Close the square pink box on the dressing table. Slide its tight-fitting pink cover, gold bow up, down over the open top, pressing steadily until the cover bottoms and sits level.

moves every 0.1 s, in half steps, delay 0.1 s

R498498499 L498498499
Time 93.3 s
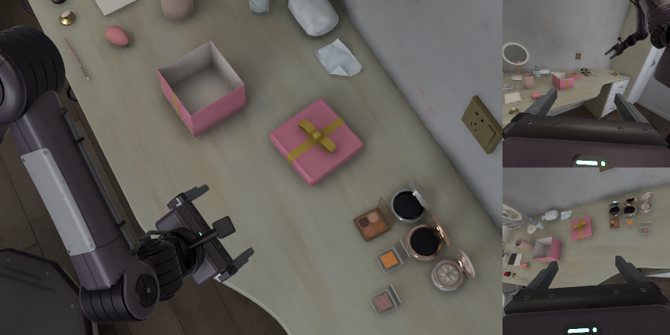C567 R485767343538573556558529423110e430671353 L329774425598507479480490403110e221777375

R505504512e494494499
R517514532499498497500e494496503
R530520553498498495500e495504518
R538528567498498492500
R542532573497498489500 L498500499
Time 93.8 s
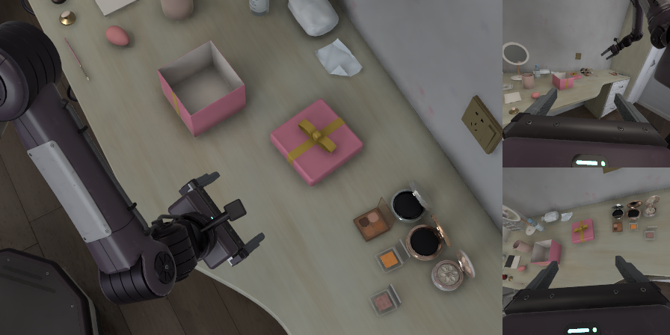C567 R492772354540573556560526424110e429672356 L329774425598507479480490403110e222777375

R543536579497496489500
R545538580496496486500
R546538578496496486500
R544540577496496486500
R544544577496496486500e512534527
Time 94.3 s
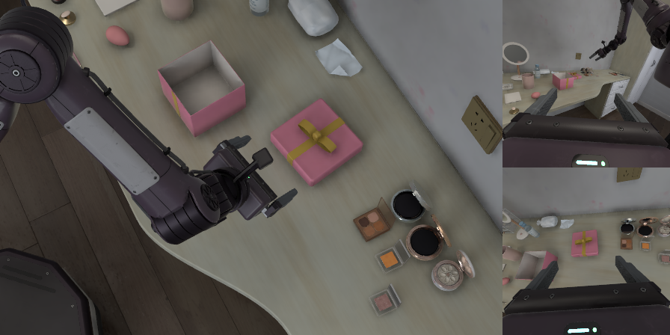C567 R505783377546570555565516426110e431679365 L329774425598507479480490403110e221777375

R543546576496496486500e514538524
R543548574496496486500e515544527
R542552569496496486500e519552529
R541556566496496486500e520558525
R538560560497498489500
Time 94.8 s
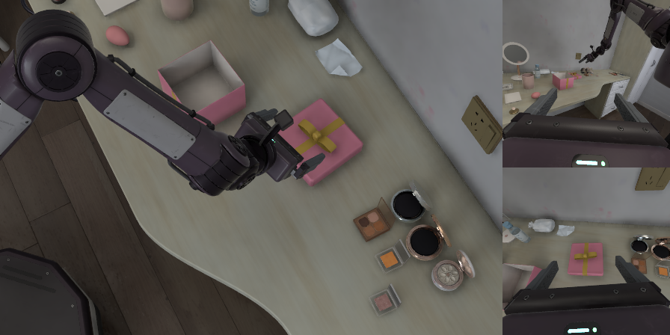C567 R518798397552566555570504429110e437692371 L329774425598507479480490403110e221777375

R532558550498498492500e510570531
R526556540e500578541
R518554530499500497500e492580544
R512548520499500497500e491570534
R508542514e489560524
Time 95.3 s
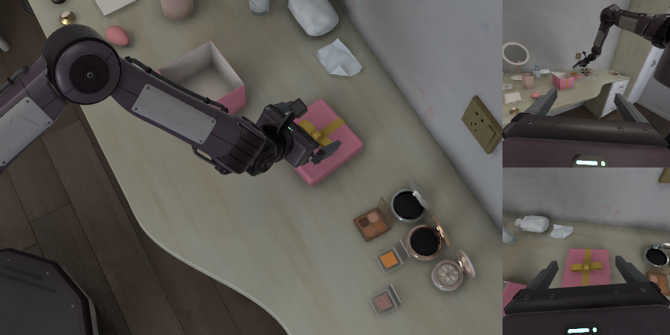C567 R525814408554565554571500429110e437712381 L329774425598507479480490403110e221777374

R504528505e497544514
R500510500e500518504
hold
hold
hold
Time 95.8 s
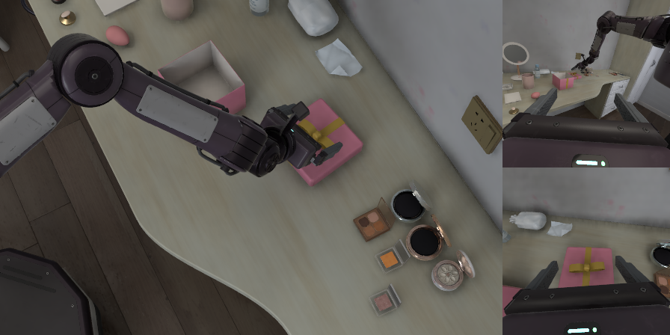C567 R526817409554564554571500429110e437717382 L329774425598507479480490403110e221777374

hold
hold
R496496498
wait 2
R498500499
R503514504e500524504
R510530508e496546507
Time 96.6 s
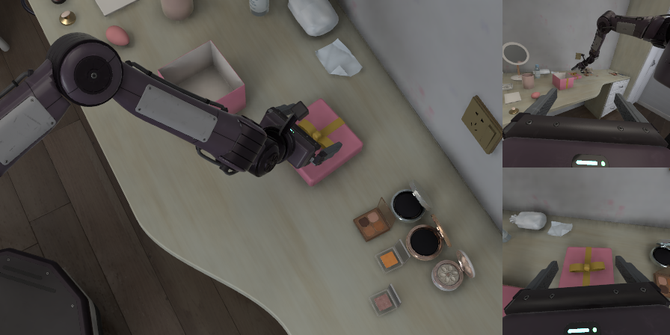C567 R526818409554564554571500429110e436719383 L329774425598507479480490403110e221777375

R510538510e494556511
R507538508e492556507
R503534504e494546503
R501528503e491542504
R500520500e492534502
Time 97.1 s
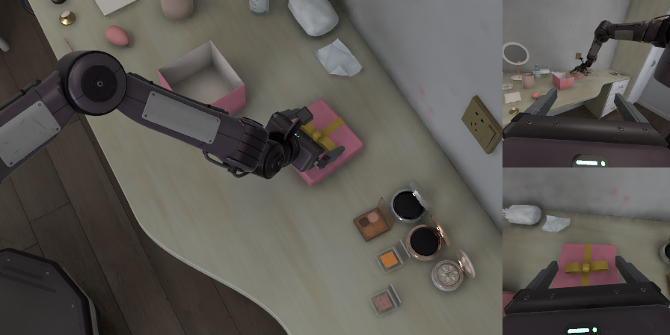C567 R529828412554564554571500429110e434733384 L329774425598507479480490403110e221777374

R498516499e496524500
Re498512499
R498500499
hold
R498498499501500498460
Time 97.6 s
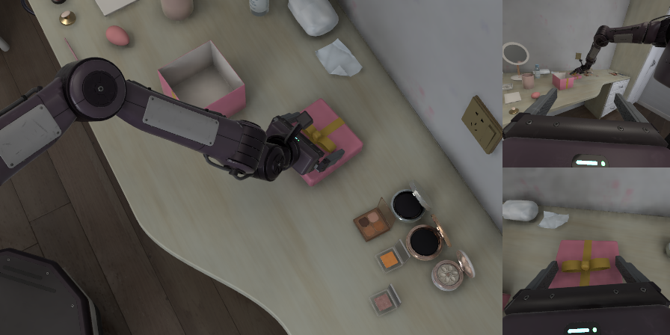C567 R529832412554564554571500429110e434735384 L329774425598507479480490403110e221776374

R498498499501500498460
R496498498500500500460
R497498496500500500460
R499496497500500500460
R498496499500500500490
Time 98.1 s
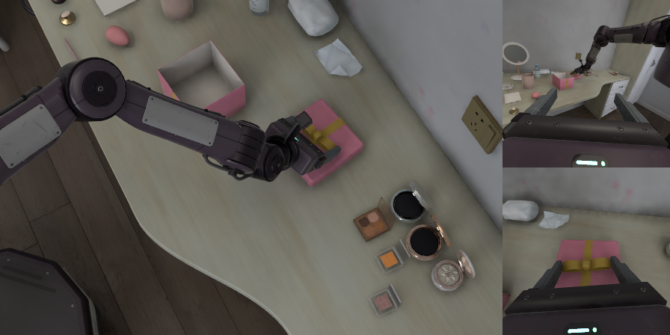C567 R529832412554564554571500429091e434736384 L329774425598507479480490403110e221776374

R498494499500500500490
R498478499500500500490e490496510
R498458499e479488521
R497438501e478472524
R495424502e481456522
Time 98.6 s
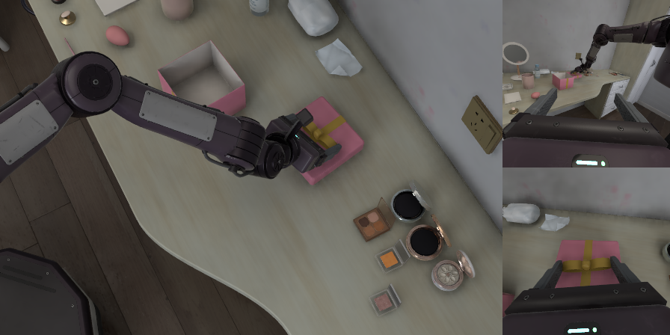C567 R529826412554564554571500429091e430732388 L329774425598507479480490403110e221777374

R485414506
R471412511
R446426523
R424448534498502499500
R414468539496502500500
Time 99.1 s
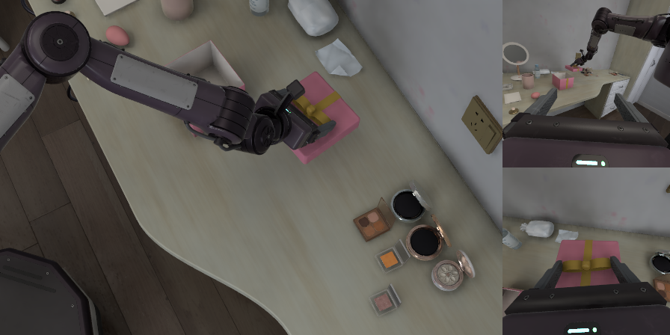C567 R520805416554564554571500429091e417716397 L329774425598507479480490403110e221776374

R408482543495502502500
R409490541497504501500e412466522
R409496541497504501500e416468515
R412498540495504502500
R415500538495504502500e427474503
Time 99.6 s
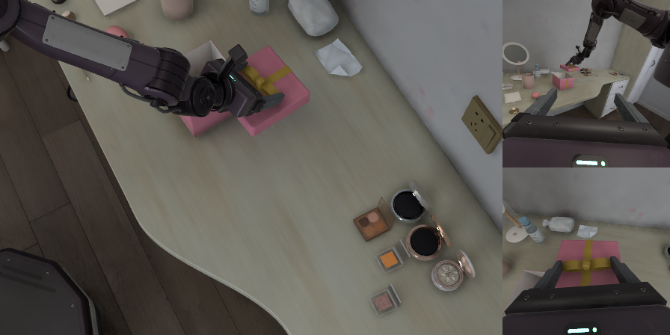C567 R495801429556566550568498427091e393707403 L329774425598507479480490403110e221776374

R422504534497504501500e436478499
R431504530e446486498
R440506526498502499500e463484496
R449508522e479478493
R460506519499500502500e495478493
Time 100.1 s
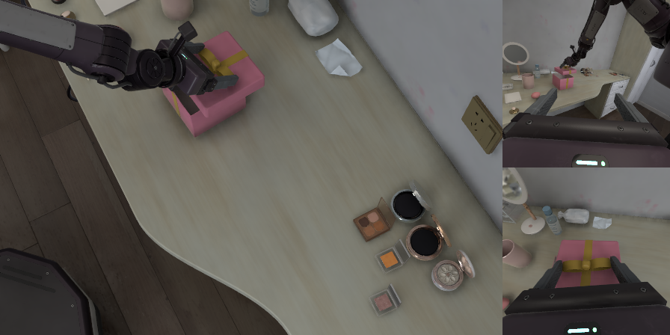C567 R475802438557568546566495425091e380701402 L329774425598507479480490403110e221777374

R467508514e504480493
R483504506e506490497
hold
hold
hold
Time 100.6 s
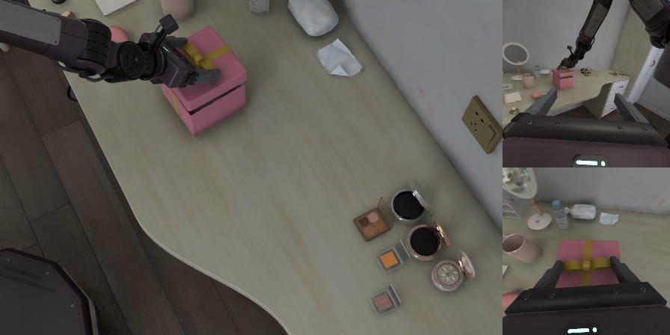C567 R470803441556568546566496425091e381698401 L329774425598507479480490403110e221777374

hold
R502500496
R505500496
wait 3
R498500499
R496504500503500499500
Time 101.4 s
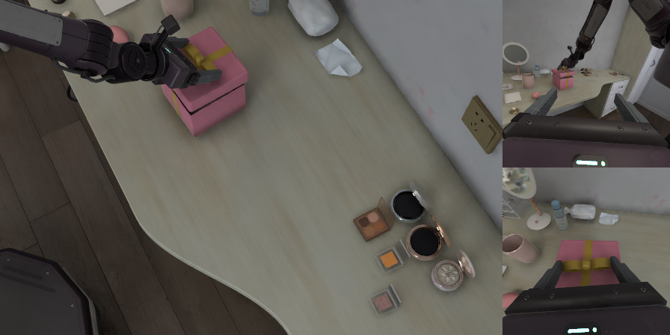C567 R470804441556568546566496425091e381698401 L329774425598507479480490403110e221777374

R496508500
R499510497
R501510498
R500510496
R499506493
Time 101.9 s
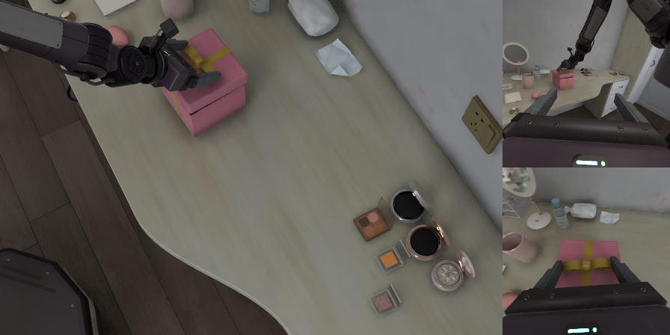C567 R470807441557568547566496425091e381700402 L329774425598507479480490403110e221777374

R499504490
R499502490
R499504490503500499500
R499504493505500498500
R500506496505500498500
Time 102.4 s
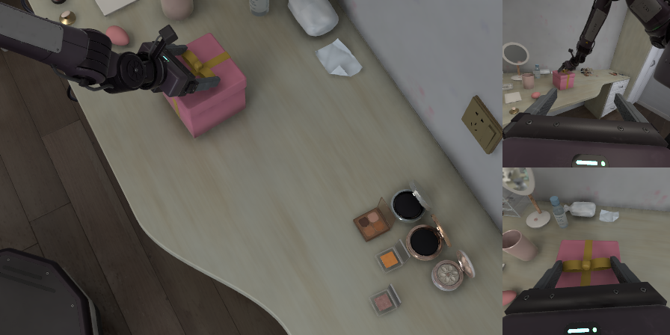C567 R469808439557566548566497425091e382701402 L329774425598507479480490403110e221777374

R501508498507500499500
R501510498507500499500e499520506
R501510498505500498500
R501508498
R501510498
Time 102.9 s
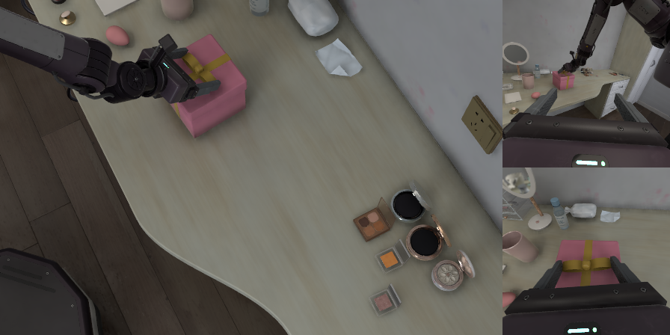C567 R469811439558564551566500425091e382705403 L329774425598507479480490403110e221777374

R501508498
R501508498
R499510497
R499510497
hold
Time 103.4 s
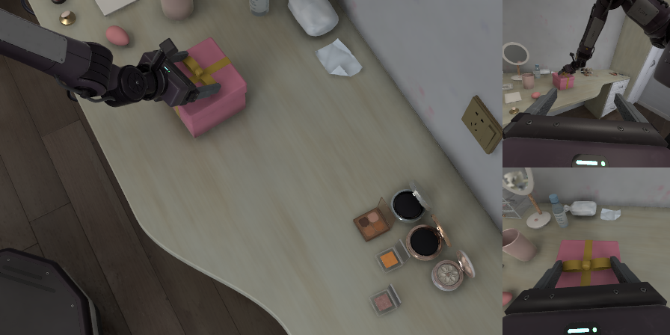C567 R469814439558564551566500425091e383707404 L329774425598507479480490403110e221777374

R501502498
R501504498e496510503
R501506498
R501506498
R501508498
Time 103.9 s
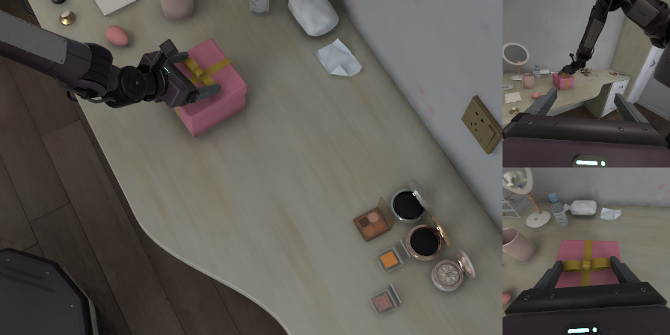C567 R469814439558563551566500425091e382708404 L328774425598507479480490403110e221776374

hold
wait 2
R501504498
R501502498499500502519
hold
R500502496
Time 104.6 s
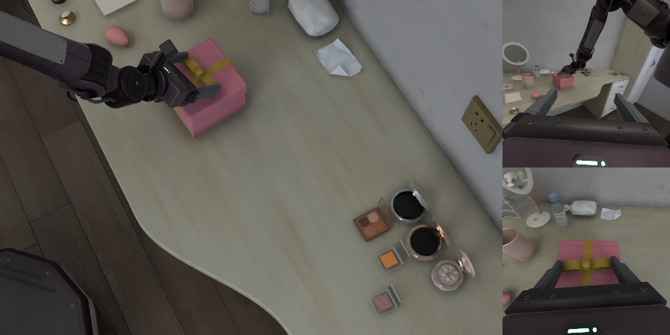C567 R469814439558563551566500425091e382708404 L329774425598507479480490403110e221776375

hold
hold
R501498498
R501494498
R499476497
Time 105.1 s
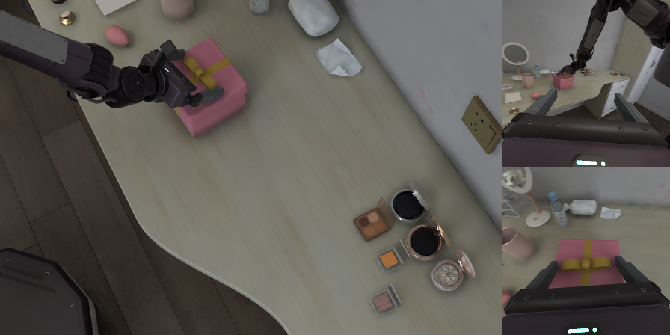C567 R469814439558564551566500425110e382708404 L329774425598507479480490403110e221776374

R498456495
R499438490e495448484
R500430484e501434478
R502432471e503436474
R502440460e506440473
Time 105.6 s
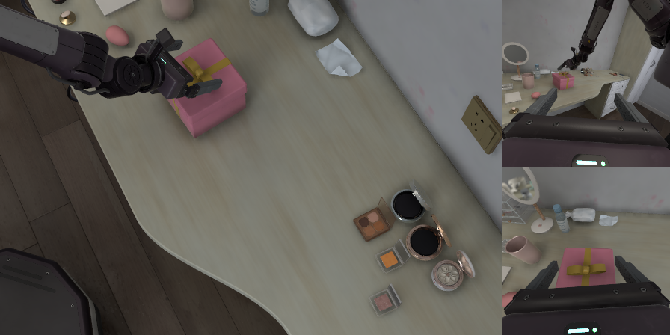C567 R469800437558564551566500425110e380693399 L329774425598507479480490403110e221777374

R503450454e504452477
R507458454e513458477
R508468456e523458474
R507476463e519470478
R504486477e508486490
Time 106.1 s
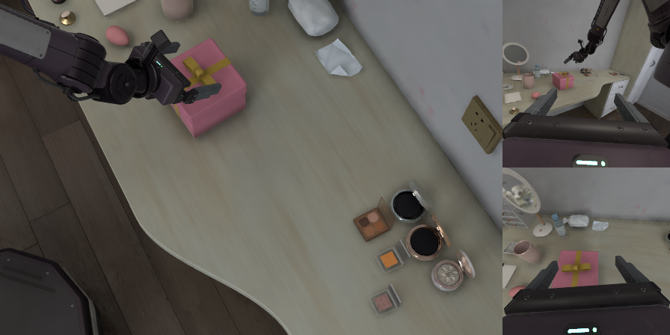C567 R470788425558564551566500425110e383681392 L329774425598507479480490403110e221777375

hold
hold
hold
hold
hold
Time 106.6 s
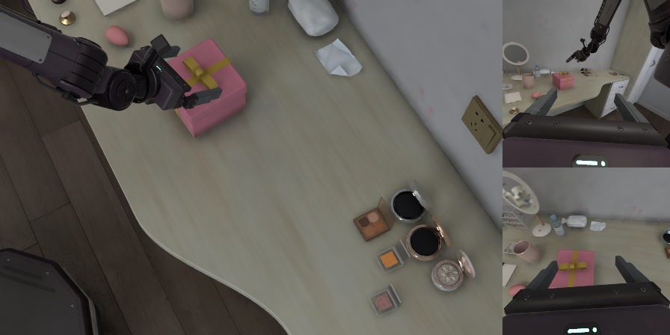C567 R470787423558564551566500425110e383681392 L329774425598507479480490403110e221777375

hold
hold
hold
hold
hold
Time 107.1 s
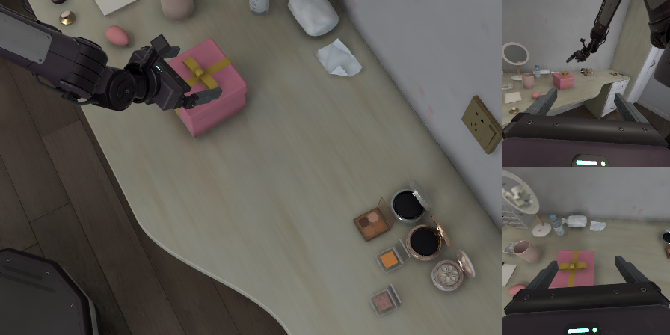C567 R470787423558564551566500425110e383681392 L329774425598507479480490403110e221777375

hold
hold
hold
hold
hold
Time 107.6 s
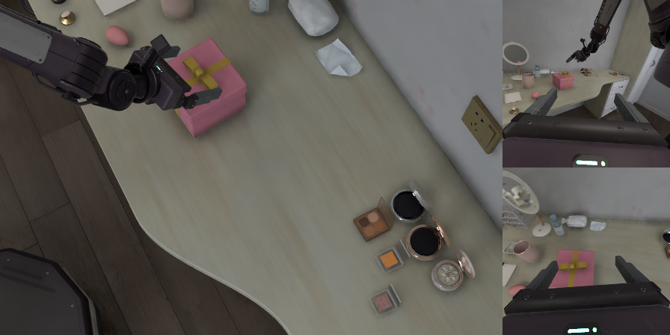C567 R470787423558564551566500425110e383681392 L329774425598507479480490403110e221777375

done
